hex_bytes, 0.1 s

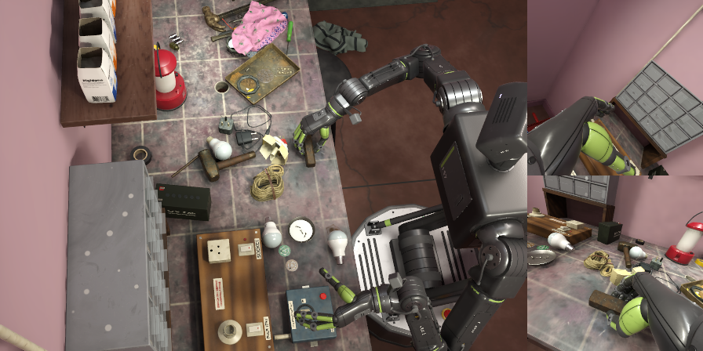R 184 1646 863, -7 90 -44, -98 -13 -12, 22, tips 15 33 121, 20 71 125, 4 70 124, -12 74 122, -28 73 109. L 145 1379 351, -83 24 50, 51 -3 86, 96, tips 15 12 123, 21 -106 124, 4 -106 125, -13 -107 122, -28 -104 102. Camera 2425, 2 90 43, 100 -2 0

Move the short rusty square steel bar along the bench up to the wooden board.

80D8077E8800800800ED18008008008007EB7F58008008007FB7ED8018007EC800800800800800800800000800800800800800800800800800800800800800800800
